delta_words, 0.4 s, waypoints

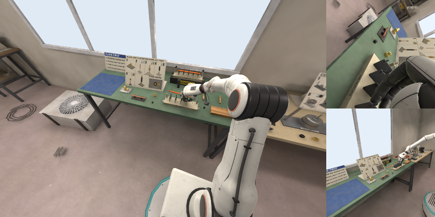R 206 641 673, 6 93 36, -94 -7 33, 12, tips 21 50 177, 34 82 178, 9 83 178, -14 58 82, -32 59 74. Base. Head 20 48. Camera 718, 0 75 67, 100 0 0

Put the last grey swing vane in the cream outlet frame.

R right 2 up 14 open 2t500499500i500501500m500501500r500499508l502497510 B500500500 E499500
